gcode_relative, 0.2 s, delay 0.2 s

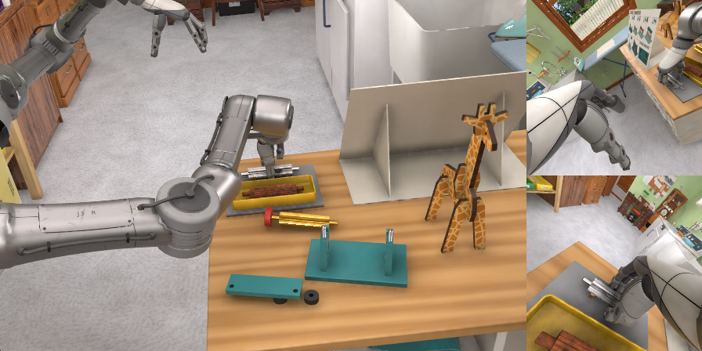R 659 216 24, 0 0 -100, 10 99 0, 37, tips 14 24 134, 25 77 136, 7 77 135, -11 44 71. L 490 464 266, 0 0 -100, -100 0 0, 104, tips 9 10 133, 25 -112 135, 6 -113 135, -11 -113 131. Camera 510 -903 758, 10 83 -55, 98 -17 -8

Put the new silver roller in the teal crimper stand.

T1 G91 G1 X-0.4 Y0.4 Z0.0 A0.0 B0.1 C-0.5 S26.6
T1 M100 (thumb) 1.3 3.7 0.0
T1 M100 (index) 0.0 -4.7 0.0
T1 M100 (middle) 0.0 -4.0 0.0
